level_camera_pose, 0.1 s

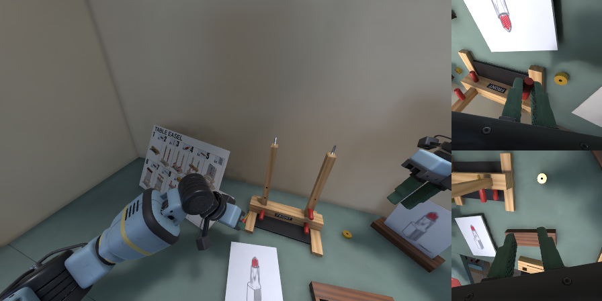R 428 305 270, -32 95 2, 94 32 -11, 30. L 40 445 300, 53 83 18, -73 33 59, 13. Base. Camera 545, 0 52 86, 100 0 0
R607576317468595502594532489030 L510611325553583518427533559013 B500500500

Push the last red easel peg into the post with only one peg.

L521610330549583525417536542000
